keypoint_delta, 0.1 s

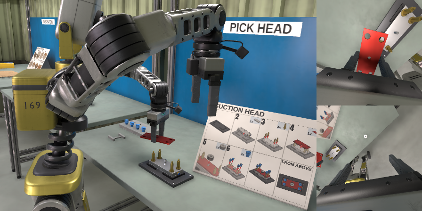R 119 186 685, 0 100 0, 19 0 -98, 110. L 12 453 1114, -1 100 0, -48 0 -88, 56. Base. Camera 563, 1 27 96, 100 -3 0

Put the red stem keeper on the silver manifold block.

R500500500500500499500501499 L516500455495500513504500484 B500500500
